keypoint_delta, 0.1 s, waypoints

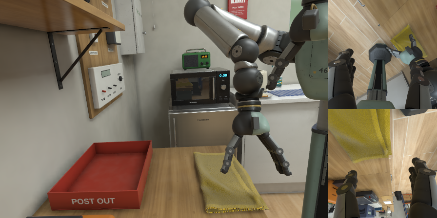R 214 303 479, -5 94 -35, 99 0 -13, 126, tips 0 -72 146, 23 75 146, 0 71 147, -23 75 146. L 289 78 402, 0 100 0, -67 0 74, 126, tips 0 76 145, 23 -74 147, 0 -74 147, -23 -74 147. Camera 414, -2 26 97, 100 7 0

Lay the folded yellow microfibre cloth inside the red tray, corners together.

R500500503496501506504498497t500500498i500495500m500498499r500495500 L500500501500500499500501499
